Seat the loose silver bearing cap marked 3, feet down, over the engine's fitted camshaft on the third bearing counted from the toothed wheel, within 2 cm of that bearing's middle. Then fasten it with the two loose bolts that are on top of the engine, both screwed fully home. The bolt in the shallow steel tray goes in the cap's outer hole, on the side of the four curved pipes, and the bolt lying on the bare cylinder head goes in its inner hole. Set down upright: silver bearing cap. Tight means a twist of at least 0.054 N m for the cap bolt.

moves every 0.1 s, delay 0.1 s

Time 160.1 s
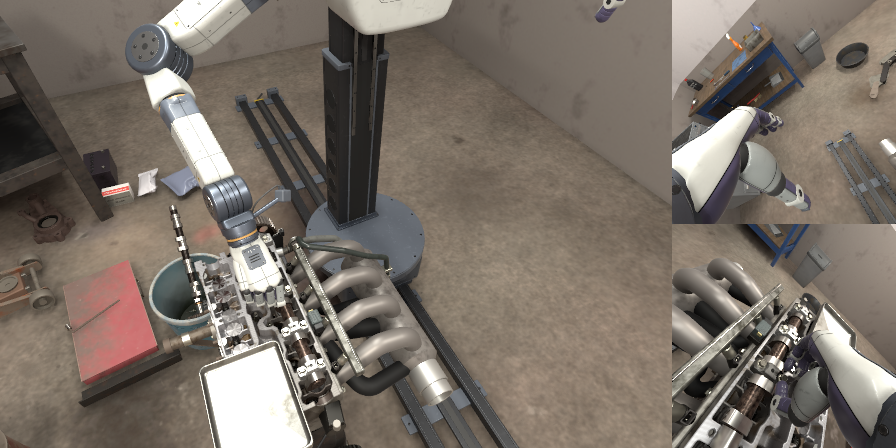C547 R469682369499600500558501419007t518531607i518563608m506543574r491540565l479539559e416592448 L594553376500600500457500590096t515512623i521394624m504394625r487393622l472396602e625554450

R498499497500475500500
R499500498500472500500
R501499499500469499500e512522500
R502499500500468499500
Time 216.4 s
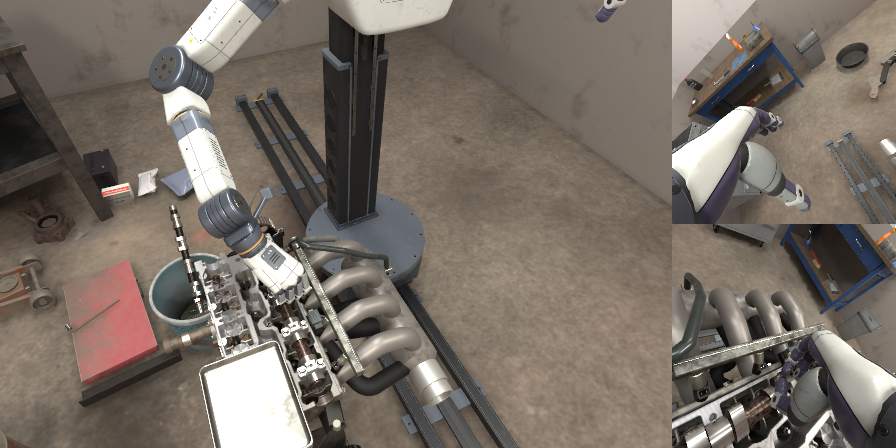C547 R477683372500600501580500440000t519534606i519555607m506544573r490540565l479539559e426611457 L594553376500600500457500590096t515512623i521394624m504394625r487393622l472396602e625554450

R499501500499546500500t501509496i501494497m500500497r500500497l501500497
R499501500499548500500t501508497m500500497r500500497
R499501501500552500500m500500497r500500497l501500498
R500501501501554501500i501493497m500500497r500500497l500500498e572543527
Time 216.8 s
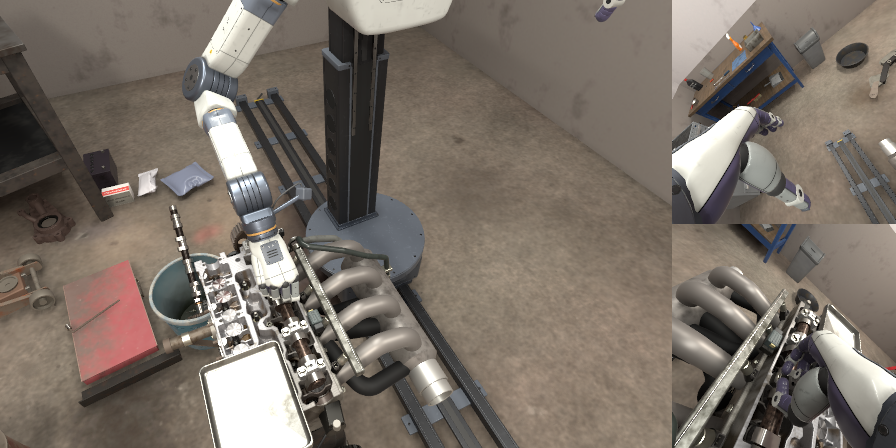C547 R476683372501600500526500403000t518535606i519556607m506543569r490540561l479539556e442627473 L594553376500600500457500590096t515512623i521394624m504394625r487393622l472396602e625554450

R500501501501554501500
R501501501500539501500m500500497r500501497l500500498
R500502501500518501500
Rt503508496m500500497l500501498
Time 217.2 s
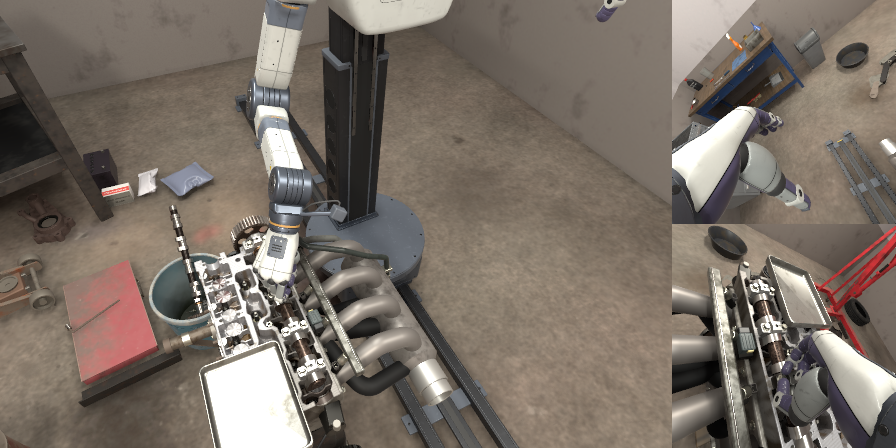C547 R477683373500600499464500407000t516535606i519556608m506544566r491540558l479539553e465637477 L595553376500600500457500590096t515512623i521394624m504394625r487393622l472396602e625554450

hold
Rt503507497m500501499r499501499
Rt501503499i500497499
R498502501501499500500t500499500i500501500m500500501r500500501l500499501
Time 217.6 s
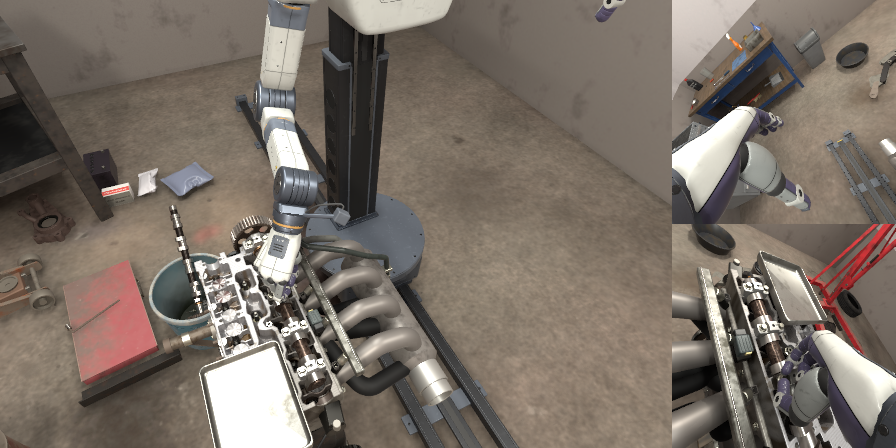C547 R477683373500600499462499407000t516535606i519556608m506544563r490541557l479540552e465637477 L594553376500600500457500590096t515512623i521394624m504394625r487393622l472396602e625554450

R498502501501484500500t500497501i500503500r501499501
R498502500501463501500t500496501
R499501499500449500500t500497500
R500501499500446499500t500500499
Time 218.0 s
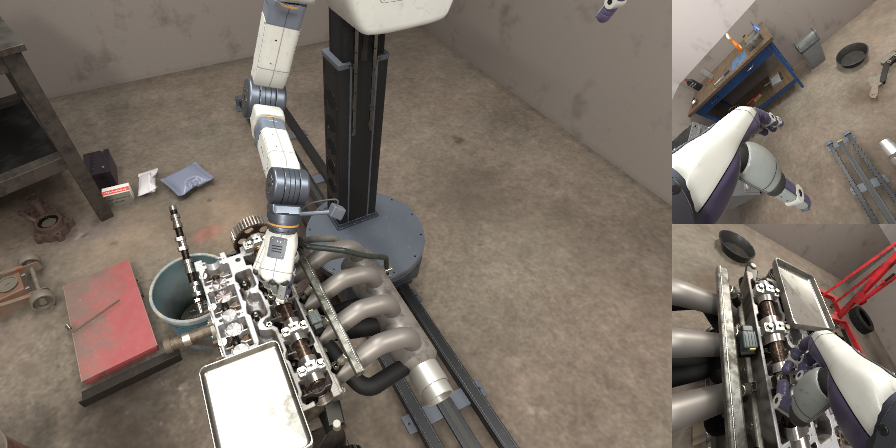C547 R476683373499600500494500400003t516532607i519558608m506544564r491540558l478539553e447630475 L594553376500600500457500590096t515512623i521394624m504394625r487393622l472396602e625554450

R502500499500448499500i499503500m500499503r500500502l501500502
R502499500501452499500t501501500m500500506l500500503
R501500500501455499500m500500506r499500504l500500503
R500500499500457499500m500500506r499499504
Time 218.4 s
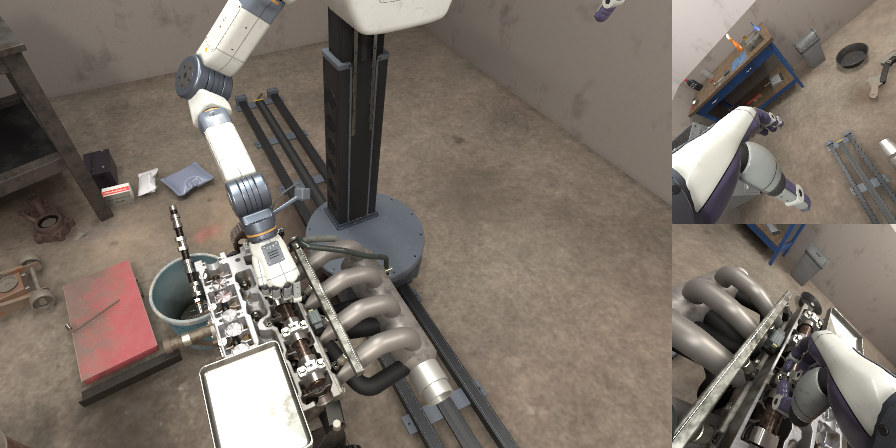C547 R477683373499600501560501420004t517533606i518561608m506543569r491540560l479539555e425610459 L594553376500600500457500590096t515512623i521394624m504394625r487393622l472396602e625554450

R499499499500457499500m500499503l500500502
R499499499500466499500m500500502r500500502
R500499498500482499500i500499500m500501501r500500502l501500502
Rt497500501
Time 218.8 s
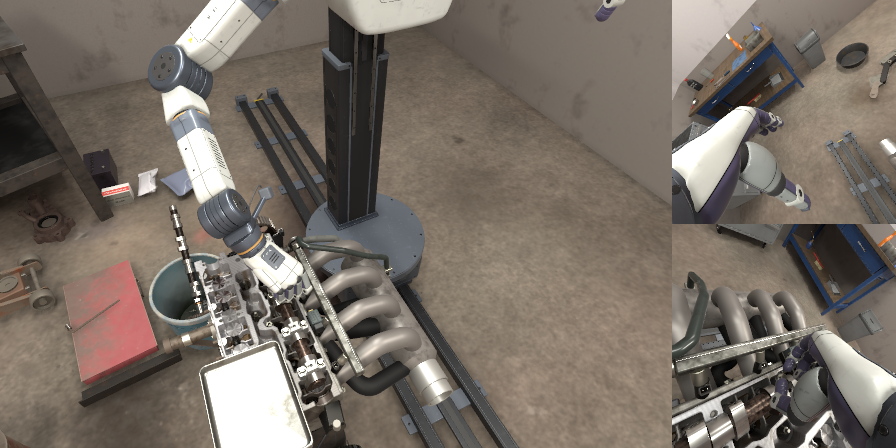C547 R477683373499600500592501460004t519533606i518561608m506543573r490539563l478539557e425606449 L594553376500600500457500590096t515512623i521394624m504394625r487393622l472396602e625554450

Rr500501502l501500502
Rr500501501l500500501
Rt498504500i501495500m500500501r500501501l500500501
hold
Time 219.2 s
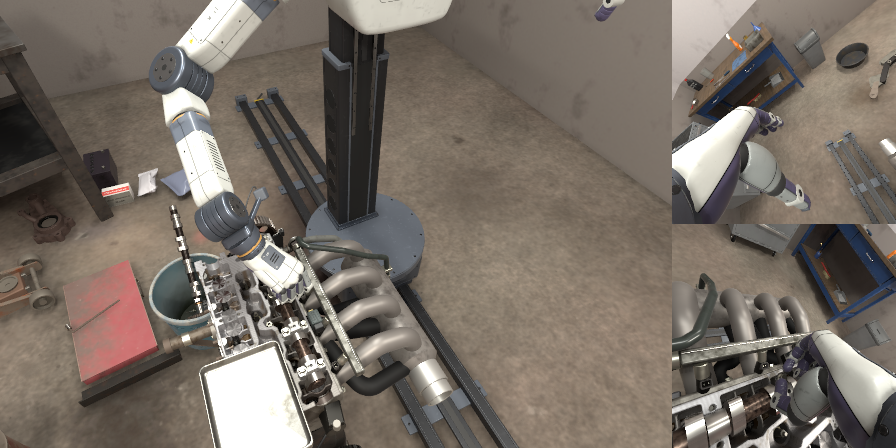C547 R477683373500600500592500461003t519534606i518560608m506543573r490540566l479539559e425606449 L594553376500600500457500590096t515512623i521394624m504394625r487393622l472396602e625554450

Ri500495500
Rt498503500i500499500
R500501498500509500500t498500499i500498498
R500501498500526500500t498503497i501495497m500500498r500500498l500500498e500512523
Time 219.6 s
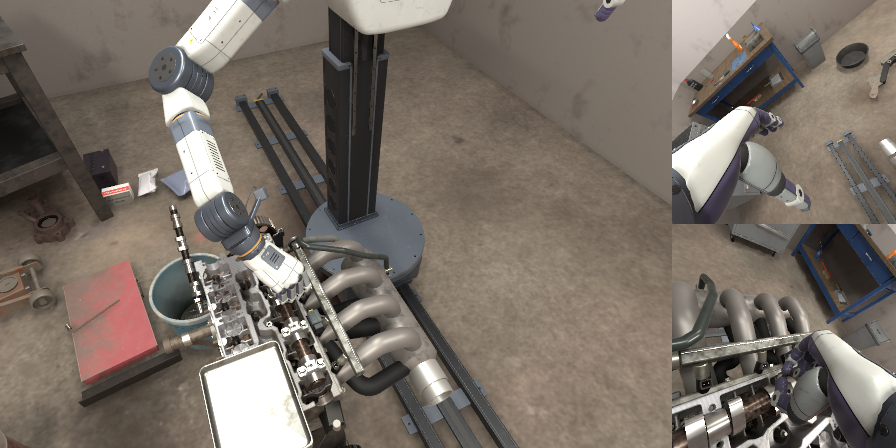C547 R477683373500600501590501457000t519535607i518557608m506543574r490540566l479539559e424606450 L594553376500600500457500590096t515512623i521394624m504394625r487393622l472396602e625554450

R499501498499538500500t499506496i501493496m500500497r500500497e506524537
R498501500499543500500m500500497l501500497e513529539
R499501500500543500500t500508496i501493497m500500497r500500497
R499501501500545500500m500500497r500500497l501501498e539540538
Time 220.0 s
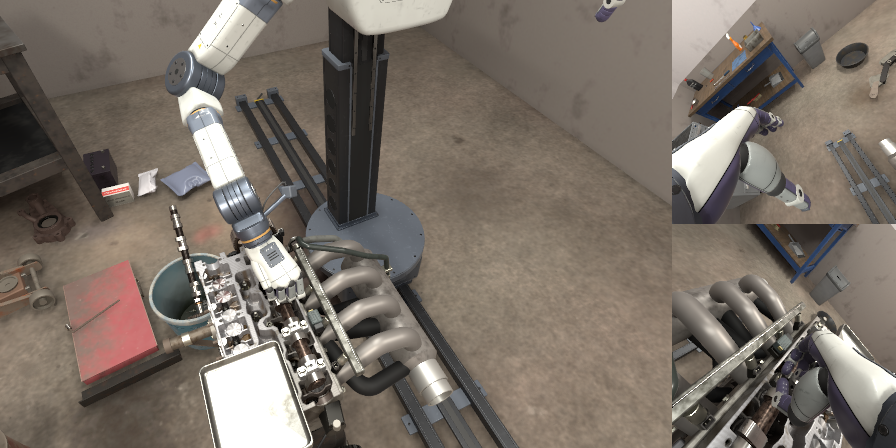C547 R477683372500600500552500415000t518535606i519555607m506543570r490540563l479539556e430617465 L594553376500600500457500590096t515512623i521394624m504394625r487393622l472396602e625554450

R499501501500548500500t501508496m500500497l500500498
R499501501500552500500m500500497r500500497l500500498e567543530
R500501501500553501500
R501501502500544501500m500500497r500501497l500501498
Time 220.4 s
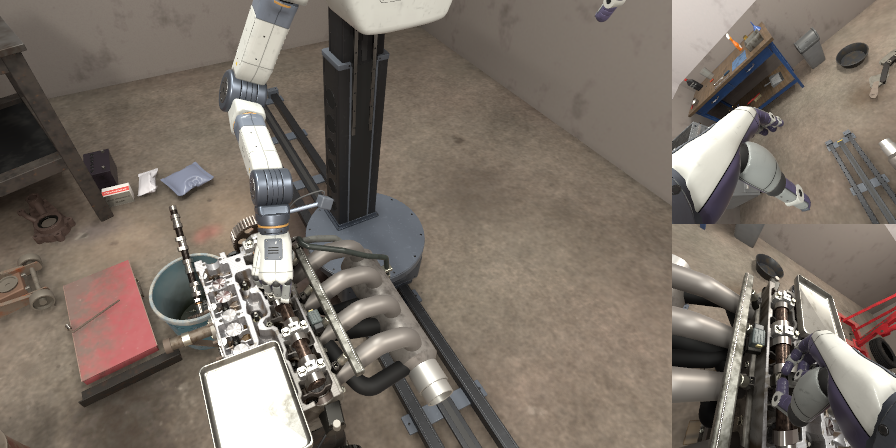C547 R476683373501600499483500401000t517535606i519555608m506543567r490540559l479539554e456634477 L594553376500600500457500590096t515512623i521394624m504394625r487393622l472396602e625554450

R500501502501524501500
R499502501501508501500
Rt503509496m500501498r499501498l500501498
hold
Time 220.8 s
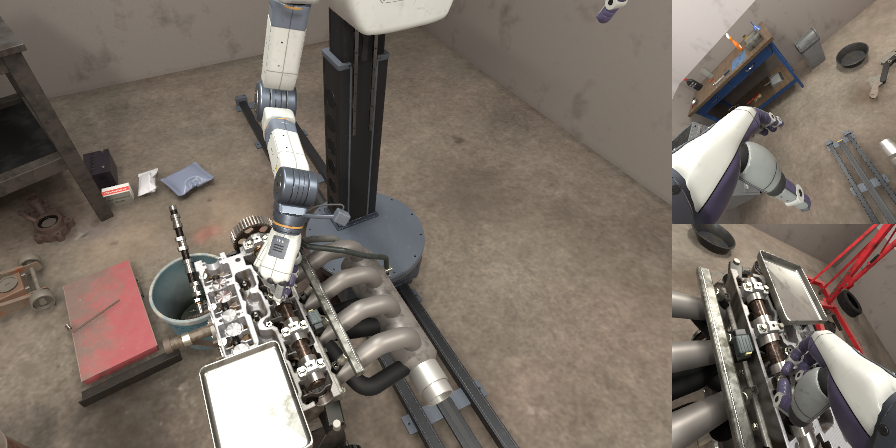C547 R477683373500600499462499407000t517535606i519555608m507544564r490541557l479541552e466637477 L594553376500600500457500590096t515512623i521394624m504394625r487393622l472396602e625554450

Rt502505498i501496498r500500499l500500499
Rt500501500i500499500m500499501r501499501l500499501
R498502501501489500500t500498500i500502500e479494500
R498502500501469500500t499496501i499503500r500500501
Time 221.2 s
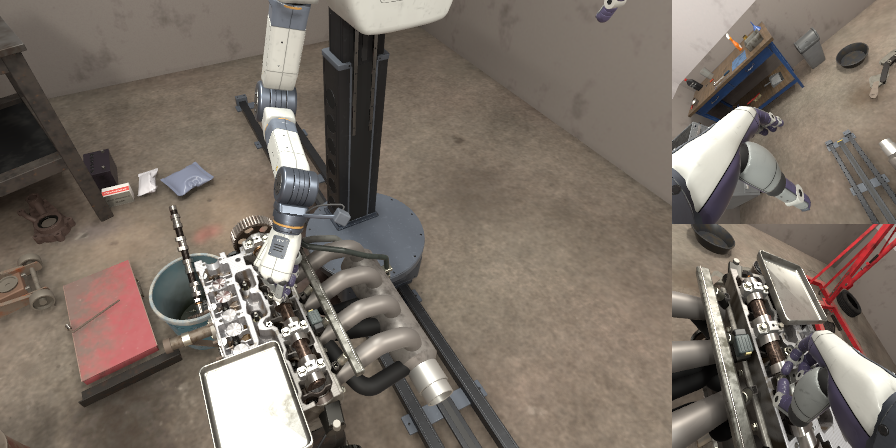C547 R477683373500600500467500406000t517535606i519556608m507543564r491541557l478540552e463637477 L594553376500600500457500590096t515512623i521394624m504394625r487393622l472396602e625554450

R498502500500452500500t500497500
R500501500500447500500t500499500
R502500499501448499500t500501499i500502500
R503500499501451499500i500501500
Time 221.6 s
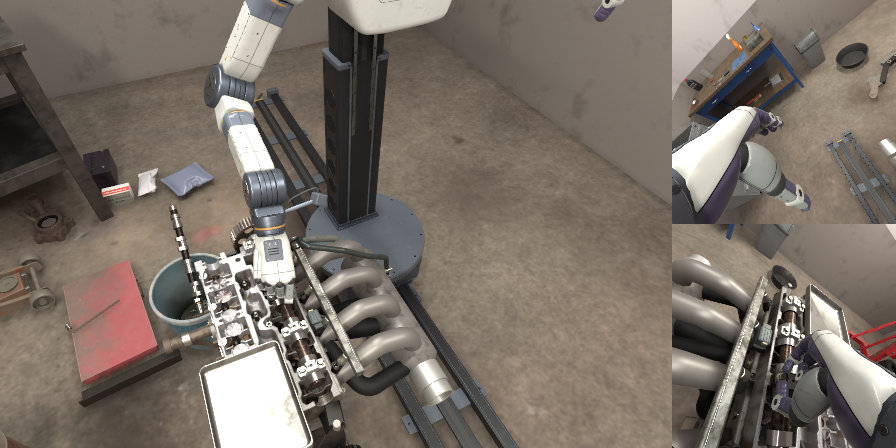C547 R476683373499600500534500406003t517532606i518559608m507543564r490541557l478540552e434622469 L593553376500600500457500590096t515512623i521394624m504394625r487393622l472396602e625554450

R501500499500454499500t500501500i500502500m500500503r500500502l501500502e460452456
R499500500500456499500m500500505l500500503
R499499499500457499500m500500504
R499499498500462499500r500500502l500500502
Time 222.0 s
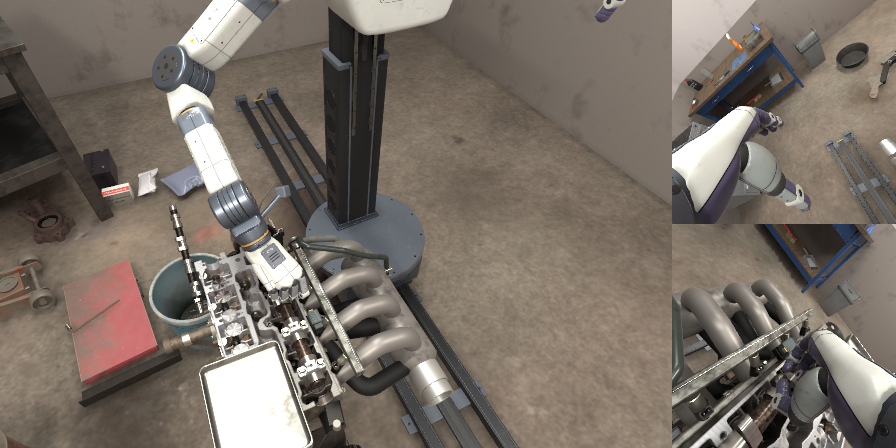C547 R477683373499600500587501450003t519534605i518560608m507543569r491541560l478540555e423607453 L594553376500600500457500590096t515512623i521394624m504394625r487393622l472396602e625554450

R500500498500476499500
R499500498t498499501
Rt497499501
hold
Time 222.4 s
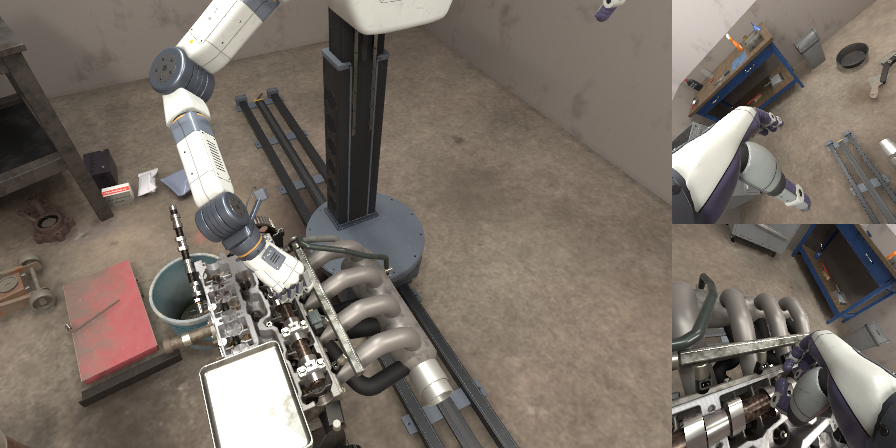C547 R477683373500600500592500462003t519534606i518561608m507543569r491541561l478540556e425607449 L594553376500600500457500590096t515512623i521394624m504394625r487393622l472396602e625554450

Ri500495500m500500506r500499505l501499504
Rt498499501
R499501498500500500500i500495500
Ri501495500
R499501498500505500500t498500500i500499499
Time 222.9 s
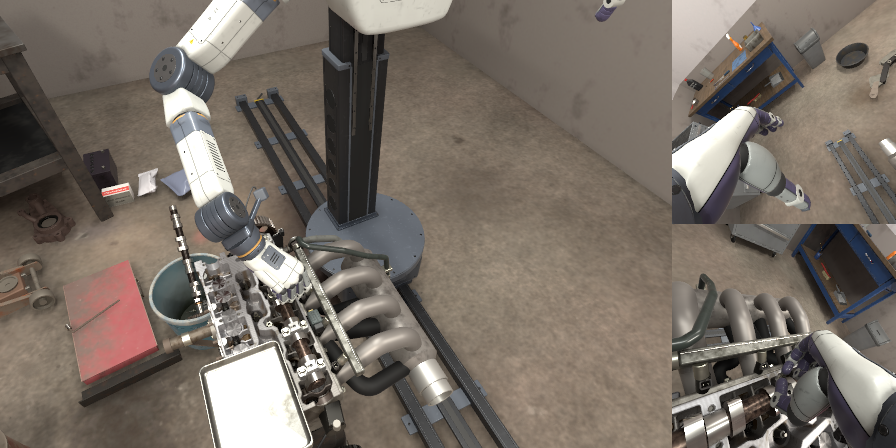C547 R477683373500600500592500461001t519534606i519556608m507543574r491540566l479539560e425607449 L594553376500600500457500590096t515512623i521394624m504394625r487393622l472396602e625554450

R498501498500520500500t499503499i501497498m500501499r499500499l500500499e498507517
R498501499500535500500t499507497i501495496m500500497r500500497l500500497e503519533
R498502500500542500500t499508496i501494496r500500497e510526538
R499501501500543500500t500508496i501494497m500500497r500500497l501500497
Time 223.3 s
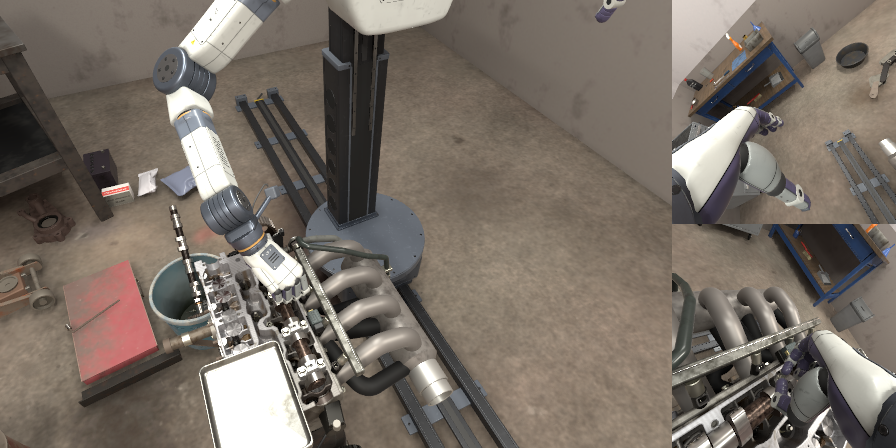C547 R477683372500600500574500433000t518534606i519555607m507543573r490540564l479539558e426613460 L594553376500600500457500590096t515512623i521394624m504394625r487393622l472396602e625554450

R499501501500544500500t501508496i501493497m500500497r500500497l501501497e533538539
R499501501500548500500m500500497r500500497
R499502501500551501500m500500497r500500497l500500498
R500502502500553501500m500500497r500501497l500500498e571537521
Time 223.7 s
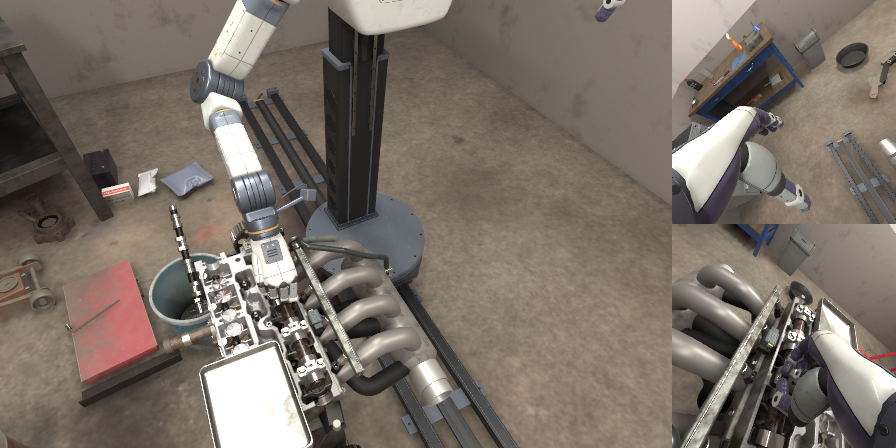C547 R476683372501600500517500402000t518535606i519555608m507543569r490540560l479540555e446629474 L594553376500600500457500590096t515512623i521394624m504394625r487393622l472396602e625554450

R500501502500550501500
R501501501500531501500m500500497l500501498
Rm500500497r499501498
hold
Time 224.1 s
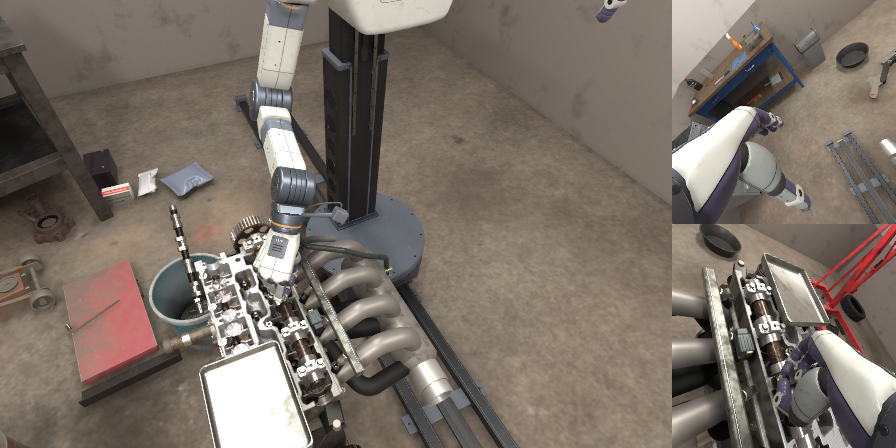C547 R477683373500600499462499407000t516535606i519555608m507544566r491541558l479540552e465637477 L594553376500600500457500590096t515512623i521394624m504394625r487393622l472396602e625554450

R498502502t503508496m500501498r499501499l500501499
Rt502506497i501495497m500501499
Rt500502499i500498499m500500501
R498502501501494500500t500499500i500501500r500500501l500499501
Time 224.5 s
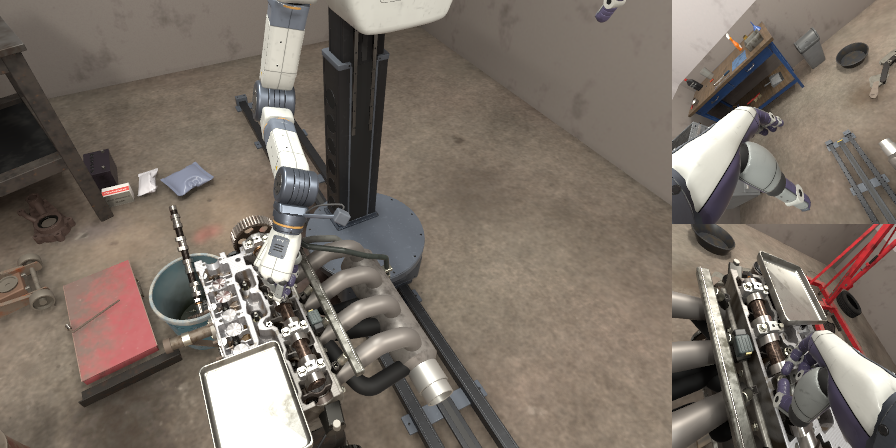C547 R477683373500600499462499407000t516535606i519555608m507544563r490542556l478541551e465637477 L594553376500600500457500590096t515512623i521394624m504394625r487393622l472396602e625554450

R498502501501475500500t500496501i500503500
R498502500501457500500
R499501499501448500500t500499500
R501500499500446499500i499502500
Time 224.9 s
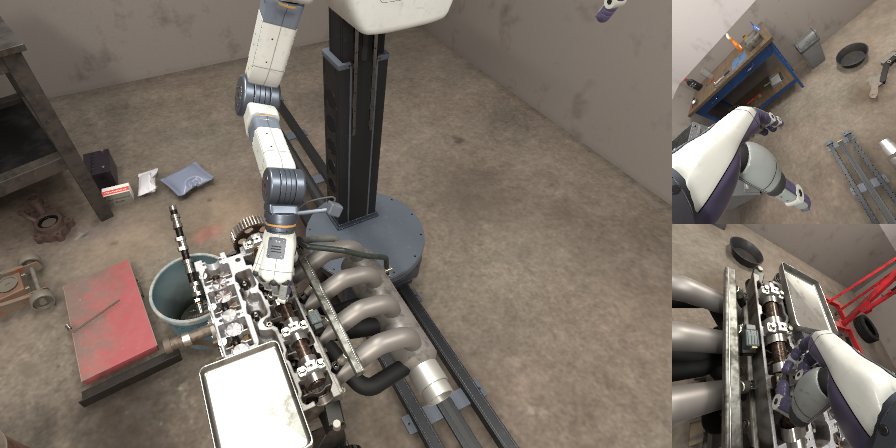C547 R476683373499600500501500400004t516531607i519558608m507544565r490541557l478540552e444628473 L594553376500600500457500590096t515512623i521394624m504394625r487393622l472396602e625554450

R502500499500449499500i499503500m500500502r500499501l501500501
R502500500500454499500t501501500m500499505r500500502
R500500500501456500500m500500506r500499506l501499505e474461458
R499499499501457500500m499500506
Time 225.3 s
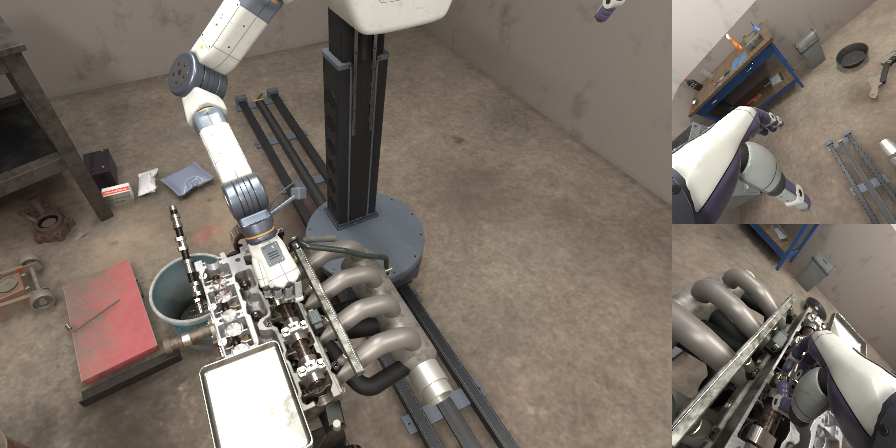C547 R477683373499600500565501424004t517533606i518561608m507543568r490541559l478540553e424609457 L594553376500600500457500590096t515512623i521394624m504394625r487393622l472396602e625554450

R499499498500459499500
R500499498500472498500m500500502r500500502l500500502
Rt497499501
hold
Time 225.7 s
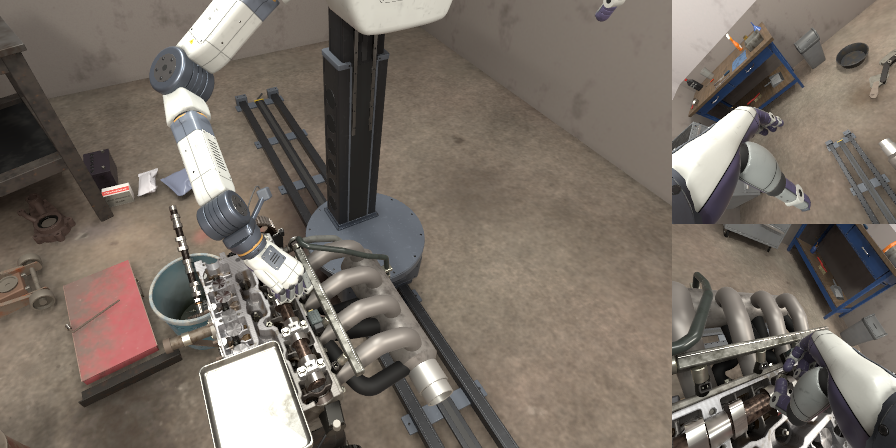C547 R477683373500600500592500461003t520534606i518561608m506543572r490540564l479539558e425607449 L594553376500600500457500590096t515512623i521394624m504394625r487393622l472396602e625554450

Rt496499501
Ri501496500m500500502r500500502l500500501
Rt498499501i501495500
Ri500495500
Ri500495500
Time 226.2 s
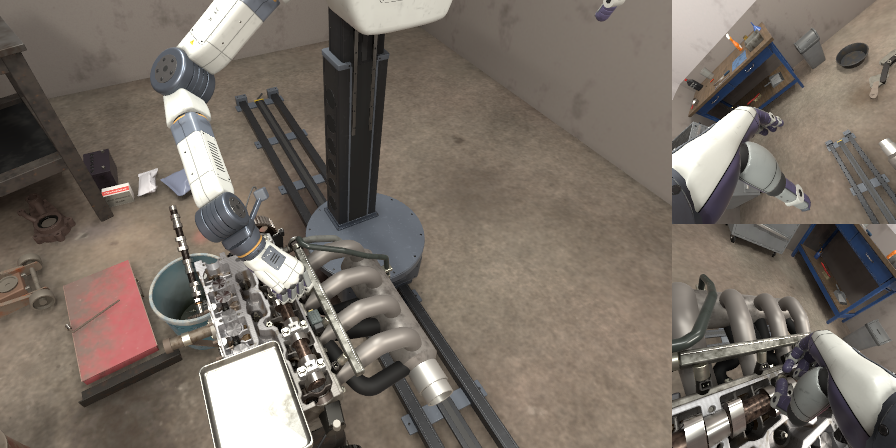C547 R477683373500600501592500461001t519534606i519557608m507543574r490540566l478539559e425607449 L594553376500600500457500590096t515512623i521394624m504394625r487393622l472396602e625554450

R498501498499501500500i500495500
R498501498499514500500i500499500
R498501499500530500500t499503499i501498498m500500499r500500499e500512526
R497502499500540500500t499506497i501495496m500500497r500500497l501500498e508524536
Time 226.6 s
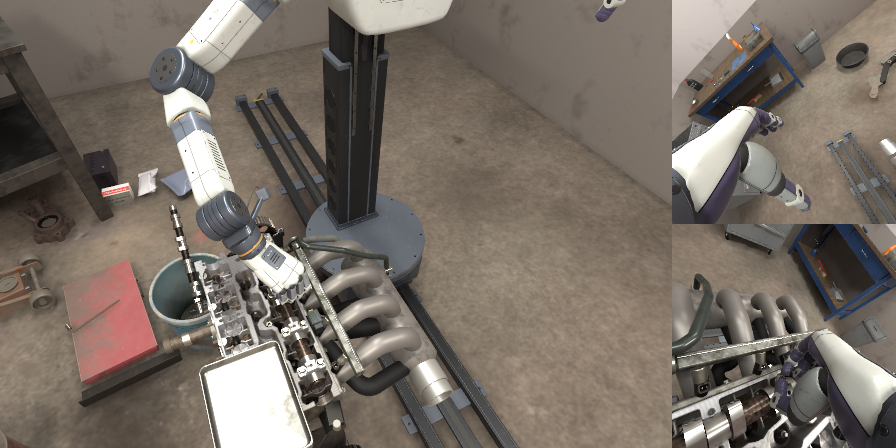C547 R477683372500600500586500449001t519533606i519555608m507543574r490540566l478539559e425608454 L594553376500600500457500590096t515512623i521394624m504394625r487393622l472396602e625554450

R498502501500543500500t500505498i501496498e516530538
R499501501500543500500t500505498i501495498m500500497r500500497l501500497
R499501501500545500500t500505498i501494497m500500497r500500497
R499501501500549501500t501506497i501493496m500500497l500500498
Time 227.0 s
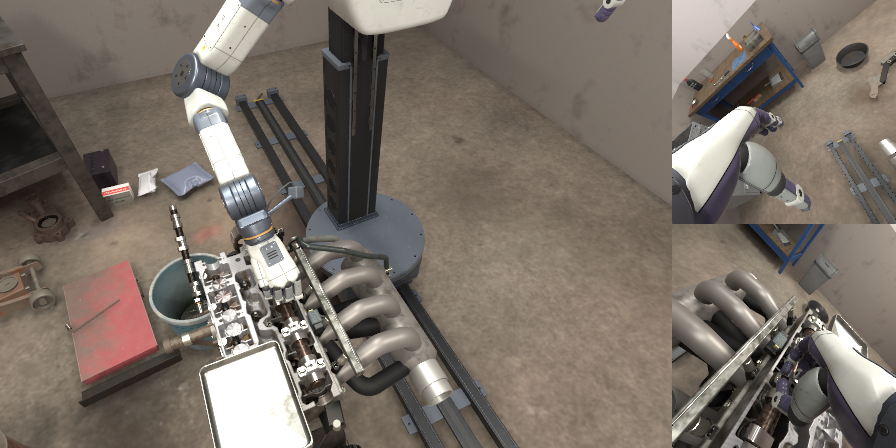C547 R476683372501600500541500409000t518535606i519555608m507543571r490540563l479539557e435622470 L594553376500600500457500590096t515512623i521394624m504394625r487393622l472396602e625554450

R500501502500553501500t501507497i501492496m500500497r500500497l500500498
R500501502500553501500e576535516
R501501502500539501500t501508497m500500497r500501497l501501498
R500502502501518501500
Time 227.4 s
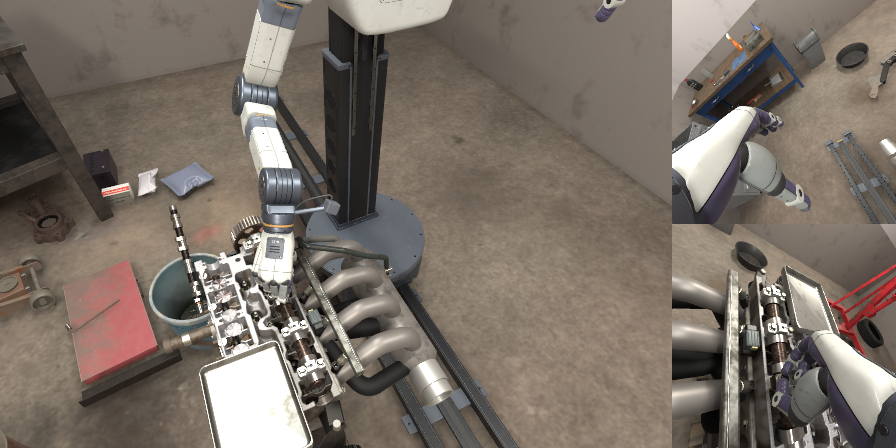C547 R476683373501600499470500405000t517535606i519555608m507543567r490540560l479540554e463637477 L594553376500600500457500590096t515512623i521394624m504394625r487393622l472396602e625554450

Ri502491495m500500497r500501498l500501498
R498502502
Ri501492496m500501498r500501499
Rt500503498i500496498m500501500
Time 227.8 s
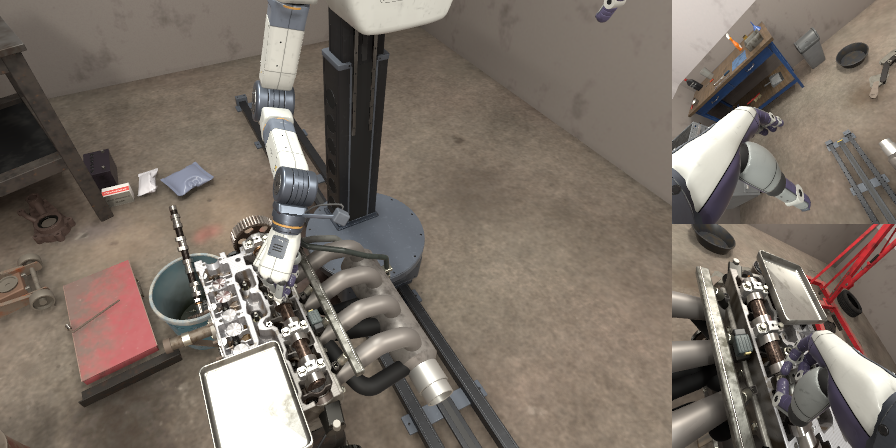C547 R476682373500600499462500407000t518535607i520555608m507543564r490541558l479541552e464637477 L594553376500600500457500590096t515512623i521394624m504394625r487393622l472396602e625554450

Rt499499500i499500500m500500501r500500501l500500501
R498502501501484500500t500497500i500503500
R499502500501462500500t499496501i499504500
R499502500500449500500t499498500l501500500
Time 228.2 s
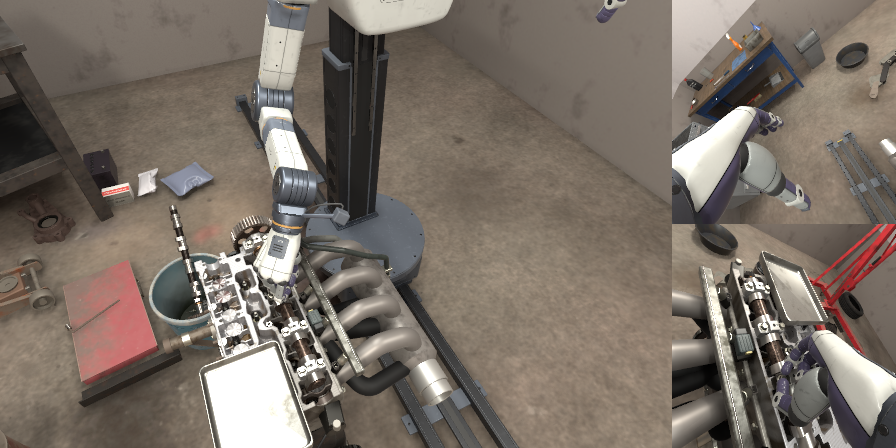C547 R476683373500600500485500401002t517533607i519557608m507544565r490541558l478541553e454634476 L594553376500600500457500590096t515512623i521394624m504394625r487393622l472396602e625554450

R501501499500447500500
R502500499500449499500i500501500
R502499499500452499500t500501500i500502500m500500501
R500500500501454499500t501501500m500500505r500499503l500498502e465453455
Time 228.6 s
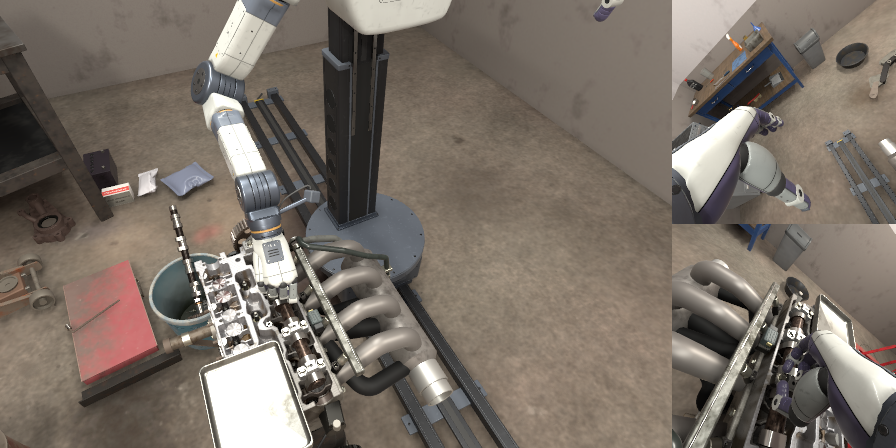C547 R477683372499600500547500411004t516532606i518559608m507544565r490541559l479541553e428615463 L594553376500600500457500590096t515512623i521394624m504394625r487393622l472396602e625554450

R499500499501456499500m500500506r500499504l501498503
R499499498500458499500m500500506r500499504
R500499498499466499500r500500503l500500502e504493476
R500499498499482499500
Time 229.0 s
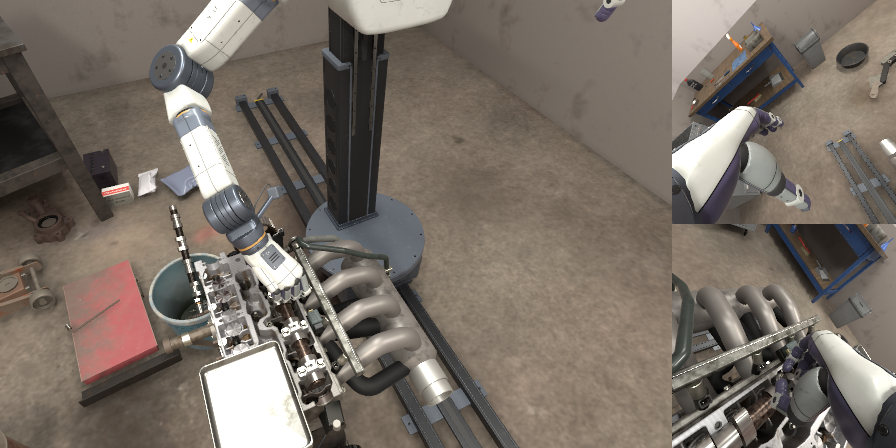C547 R477683373500600500591500458004t520533606i518561608m507543572r490540563l479539556e424606450 L594553376500600500457500590096t515512623i521394624m504394625r487393622l472396602e625554450

Rt497500500l500500501
Rl500500501
Rt496499501
R499501498t497504501i500494500m499500502r500500502l500500502
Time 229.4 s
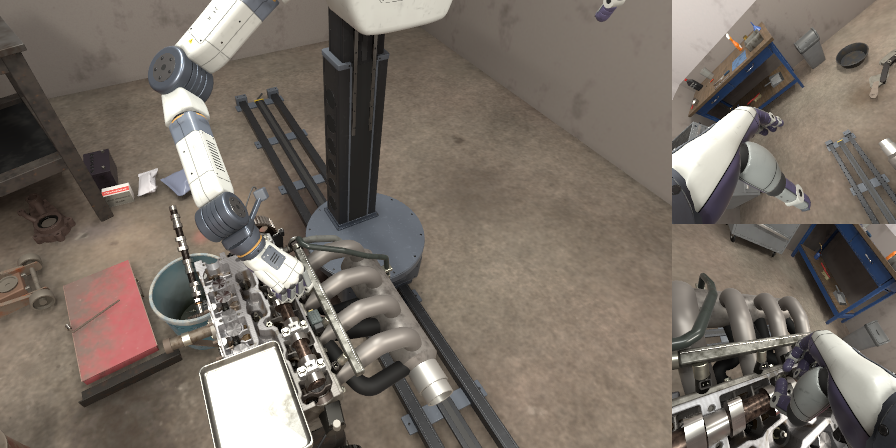C547 R477683373500600500592500462003t519534606i518561608m507543572r490540564l479539557e425606449 L594553376500600500457500590096t515512623i521394624m504394625r487393622l472396602e625554450

Rt498504501l500500502
R499501497500500500500t498504500i500494499
Rt498498500i500499499
R499502498500509500500t498501498i501496497m500500499
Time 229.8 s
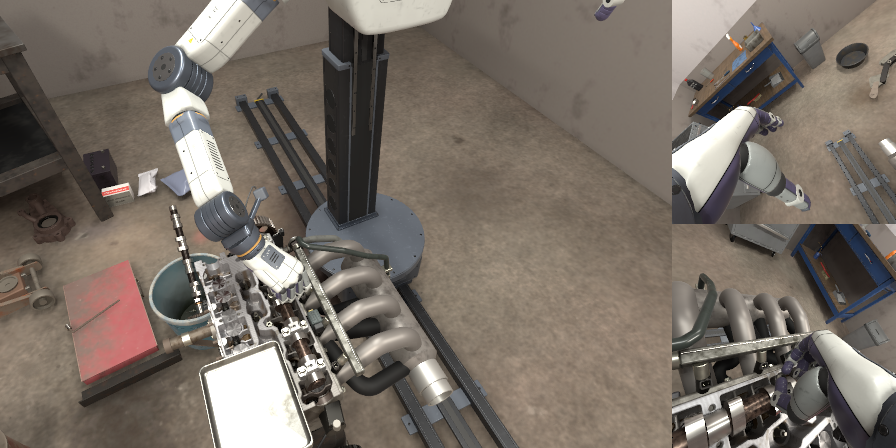C547 R477683373500600500592500460000t520534607i518556608m506543574r490540566l479539559e425606449 L594553376500600500457500590096t515512623i521394624m504394625r487393622l472396602e625554450

R499502498500526500500t498505497i501494496m500500497r500500497l501500498e497505518
R499501499500538500500t499508496i502493496e505521534
R499501500500543500500i501494497m500500497l501501497e514531540
R499501500500543500500i501494498m500500497r500500497l501500497
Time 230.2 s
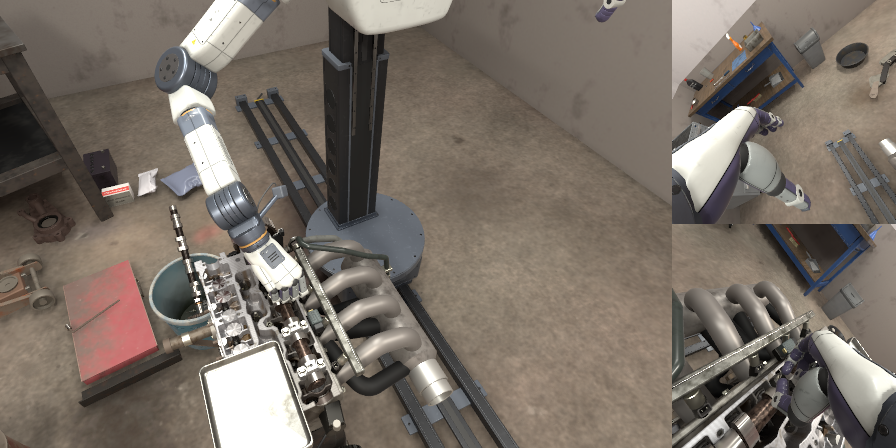C547 R477683372500600500565500424000t518535606i519555607m506543571r491540563l479539557e427613461 L594553376500600500457500590096t515512623i521394624m504394625r487393622l472396602e625554450

R499501501500545500500t501508496m500500497e539542539
R499501501500549500500m500500497r500500497l500500498
R499501501500551501500m500500497r499500497l500500498
R500501501500552501500
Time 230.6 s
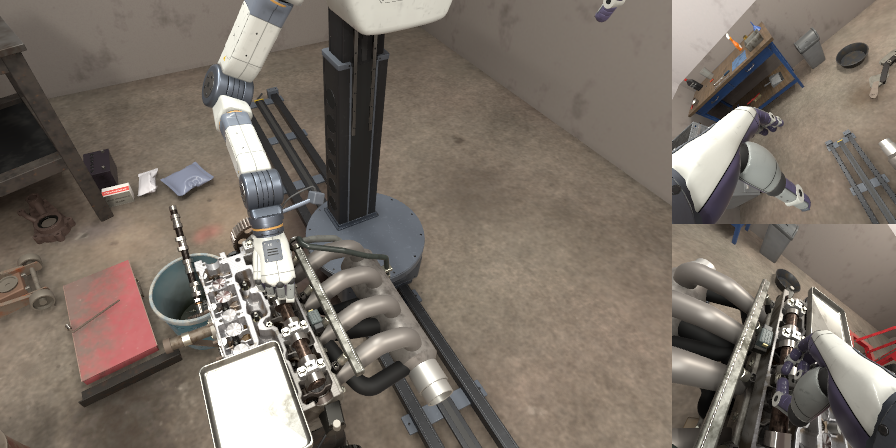C547 R476683373501600500502500400000t518535606i519555608m506543567r490540560l479539554e448631475 L594553376500600500457500590096t515512623i521394624m504394625r487393622l472396602e625554450

R501501502500544501500i501493496m500500497r500501498l500501498e561524507
R501501501500525501500
R499502501
Rt503508496i501492496m500501499r499501499l500501499
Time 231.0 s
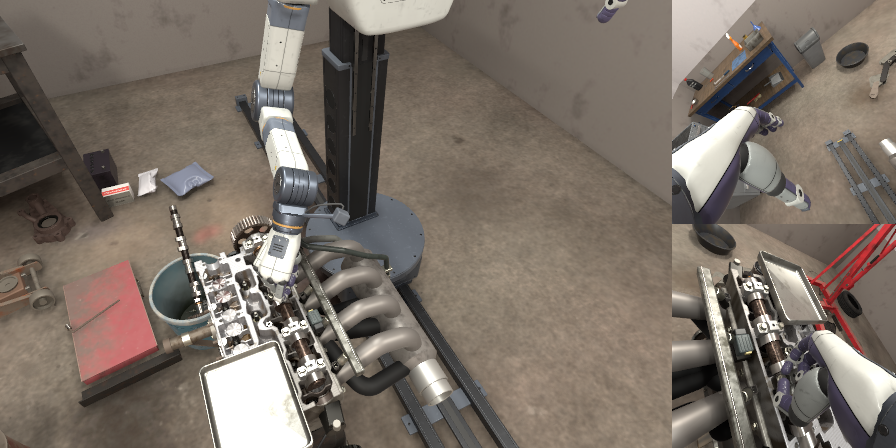C547 R477683373500600499462499408000t517535606i519556608m506543564r491541558l479540552e464637477 L594553376500600500457500590096t515512623i521394624m504394625r487393622l472396602e625554450

hold
Rt502505498i501495498r500500499
Rt500501500i500499500m500499501r501500501l500499500
R498502501501489500500t500498500i500502500l500499501
